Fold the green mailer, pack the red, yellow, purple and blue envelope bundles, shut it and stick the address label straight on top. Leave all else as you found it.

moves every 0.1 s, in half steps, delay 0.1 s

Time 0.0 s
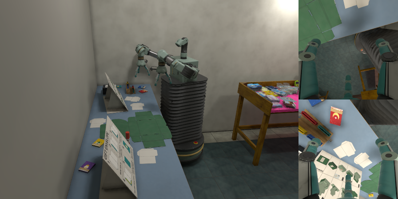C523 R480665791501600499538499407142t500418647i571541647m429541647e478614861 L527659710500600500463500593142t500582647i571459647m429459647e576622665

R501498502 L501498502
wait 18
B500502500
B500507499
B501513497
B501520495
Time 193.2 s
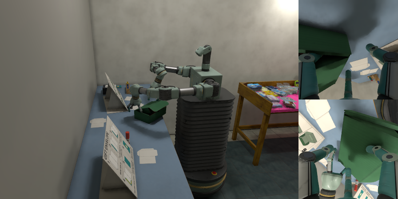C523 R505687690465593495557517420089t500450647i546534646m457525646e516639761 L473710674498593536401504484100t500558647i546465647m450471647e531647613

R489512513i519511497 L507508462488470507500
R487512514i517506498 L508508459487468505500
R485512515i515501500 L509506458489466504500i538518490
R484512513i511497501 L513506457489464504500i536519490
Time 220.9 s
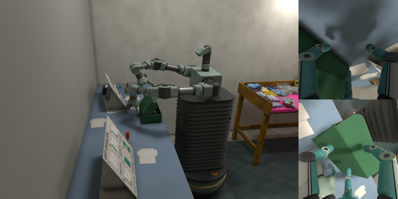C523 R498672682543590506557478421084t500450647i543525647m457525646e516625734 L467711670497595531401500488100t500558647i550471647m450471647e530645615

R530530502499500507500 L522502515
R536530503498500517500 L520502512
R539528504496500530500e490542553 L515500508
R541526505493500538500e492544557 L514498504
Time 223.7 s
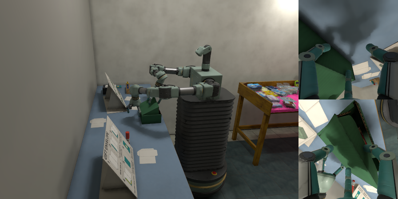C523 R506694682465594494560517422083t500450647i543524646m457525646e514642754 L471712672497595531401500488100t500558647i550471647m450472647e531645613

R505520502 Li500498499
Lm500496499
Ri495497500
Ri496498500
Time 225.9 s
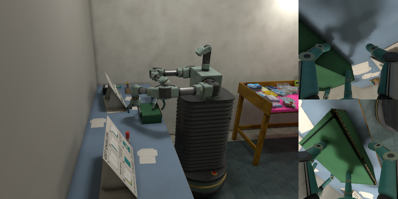C523 R515706683469595494561515422116t500433646i554531646m441535646e514651753 L471712672497595531401500488101t500558647i551471647m449469647e531645613

Rt500511501i489494501m513492502
Rt500512501i487493501m515491502
Rt500509500i492495500
Rt500504500i500499500m508496500
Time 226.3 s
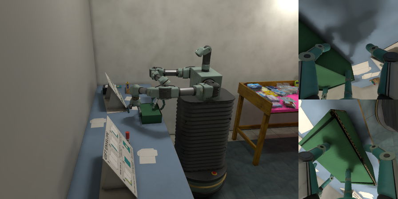C523 R515707683469595494561515422096t500442647i543525647m448530647e514649753 L471712672497595531401500488100t500558647i551471647m450471647e531645613

R503498501t500499500i506503500m503499500 L499496498
R503480501t500496500i508505500m502500500 L486482492
R503456501m501501500 L474464482500502500500
R498432501t500497500i504503500m499501500 L476438468501504502500t500497500i495503500m505503500
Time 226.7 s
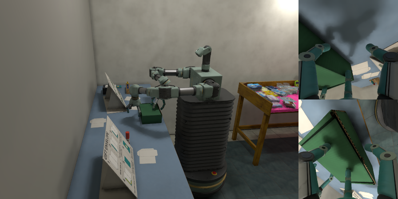C523 R515705683469595495561515422098t500442647i548528647m450529647e514649753 L470711671497595531401500488100t500558647i551471647m450471647e531645614

R495424507t500499499i502501499 L485422456501508502500i498501500m503502500
R488434516502496504500t500500499m499500499 L500430459503520505500t500496500i496502500m504502500
R480452522503492505500t500505499i498499499m502499499 L511450469507532508500t500493500i496502500m504503500
R473468530504488507500t500505500i497498500m503498500 L519474485510544510500t500493500m504503500
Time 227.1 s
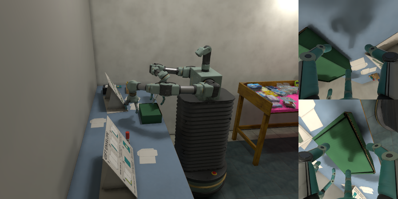C523 R513694685468595495561516423102t500441646i550529647m449529647e514641754 L467700665497595532400499496092t500554647i547473647m454473647e531639613

R469478535504488507500t500511500i490494500m510494500 L520484491511550512500i493504500m507504500
R466482539506488506500t500503500i495497500m505497500 L522490495509552513500t500496500i492505498m504502500
R468482538506488506500t500504500i496498500m504498500 L522490495509552513500t500492496m507504497
R468480538504488507500t500499500i498499500m503499500 L522490495511552512500t500491495i494504496m507504496
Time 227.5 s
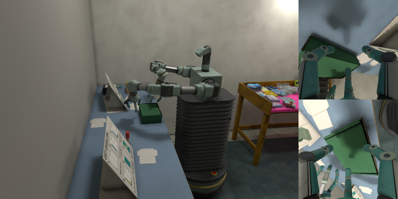C523 R508690690465594495566521428085t500449646i544525647m456525647e516637761 L470697663501592538403491524076t500547647i539477646m460477646e533638608

R468482538505488509500t500504500i496498500m504498500 L522490495511554512500t500492500i491505499m510506498
R466482539505488509500t500505500i496498500m504497500 L522490495511554512500t500498498i497502497m503501497
R466482539505488509500t500509497i496498499m504497499 L522490495511554512500t500496494i494503489m506503489
R466482539504488507500t500505499i496497497m504497497 L522490495509552513500t500492488i493504489m507504489
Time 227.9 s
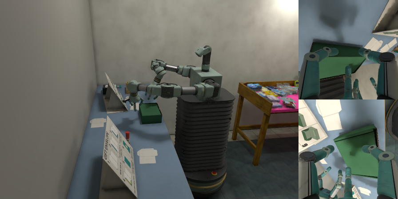C523 R502687697461592495570525433077t500453646i540523647m460523647e518635769 L474695663507590543417482552058t500538643i532482642m468482642e533639605

R467482541504488507500t500506495i496498497m504498496 L522492495509552513500t500490492i492504493m508505493
R468482538504488507500t500506494i495497494m505498494 L523492496511552512500i491505498m508505498
R468482538505488509500i495498494m504498494 L522490495510554510500t500497499i490506500m508505500
R466482537505488509500t500505494i496498494m504498494 L522490495510554510500t500497499i495503500m506504500
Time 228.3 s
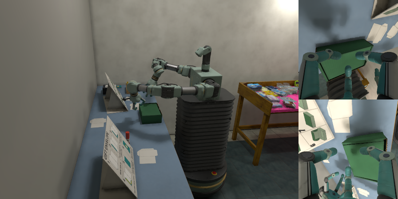C523 R496685704458591494574530439061t500462640i534519641m466520641e521633776 L477694662514588545438472574036t500528634i522487633m478487633e534639605

R465482540507488508500t500506494i496498494m504498494 L520490496509552513500t500495499i495503499m507504500
R462484543507488508500t500507494i496497494m504497494 L520490496509552513500t500490499i495503499
R461486549507486508500t500504497i496497496m504497496 L518490495510550515500t500495500m505503500
R451488556509482509500t500504499i496497498m504497498 L515490494510548515500t500496500i496503500m505503500
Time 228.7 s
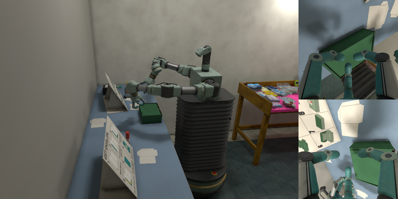C523 R489682710454589494577535446048t500470633i528516634m472516633e524632783 L480693662522587544466464587020t500520632i515491633m485492633e533639606

R444490565511480512500t500502500i496498500m504498500 L512490493510546515500t500497500i496503500m505503500
R435494577514478513500t500499500i496498500m504498500 L508490493509544516500t500496500i496502500m505503499
R429496587515476515500t500499500 L505488493508542519500t500495500i495502500m505503499
R421500598519474515500t500501500 L502488492508540519500t500495500i495502500m505503500
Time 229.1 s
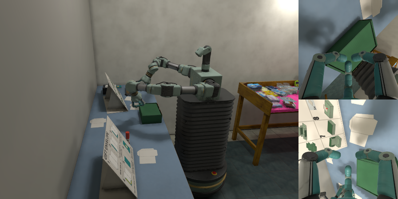C523 R478681722450586494580543458040t500471633i524514633m476514633e529633791 L482692661526587543494457590009t500516633i510494633m491495633e533638607

R414502606520472516500t500503499i498499499m501499499 L501488490509538520500t500495500i496503500m504502500
R406504611520470516500t500505499i496498498m504498498 L499488489509536520500t500495500i495503500m503502500
R402504613520470516500t500501500i499499500m501499500e530516538 L499490489509534520500t500495500
R402506613523468517500t500500501i501501501m499501501e522516527 L497488490509534520500t500495500
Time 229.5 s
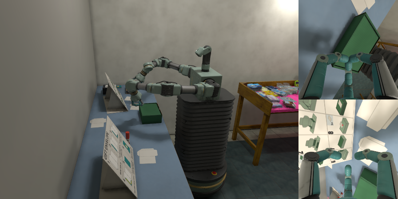C523 R463682740443582494581554478034t500474632i521512632m479512631e535636801 L482690659525588541520454586000t500510633i507497634m494497634e533637607

R404506612524468519500i502501501 L496490489509534520500t500494499
R405508613524468519500 L496488489509534520500t500496497i492504494m508504495
R410506611521472518500 L496490489509532520500t500491493i486508488m514508489
R437502577516480512500 L500492491508524514500t500487489i480512481m520511482
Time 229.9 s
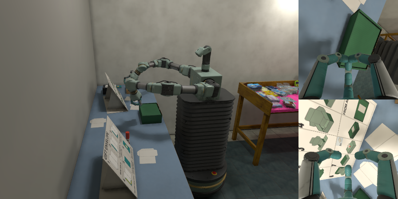C523 R445684760437577493577563501036t500474633i522513633m477513633e539639806 L480688658522588541542453578000t500508633i506496635m494497634e533636607

R469500540 L502494495t500486489i480512480m520511481
L505496497501504502500t500486489
hold
hold
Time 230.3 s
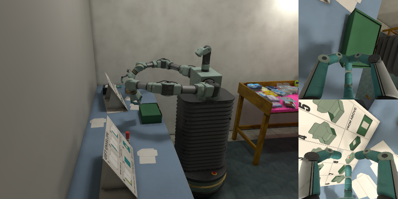C523 R439684767434575493575566509037t500474633i522513633m477513633e539641806 L480688657522588541551454573000t500507633i505497634m495498633e534636606

hold
hold
R503496496
R503494494 L505498497
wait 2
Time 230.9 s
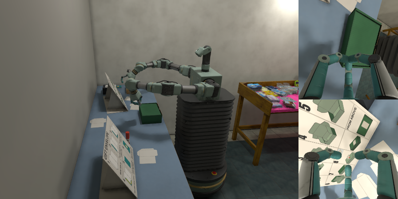C523 R439684767434575493575566509037t500474633i522513633m477513633e539641806 L480688657522589541551454573000t500507633i505497634m495498633e534635606

hold
hold
B500498500
B502490500
B504478500
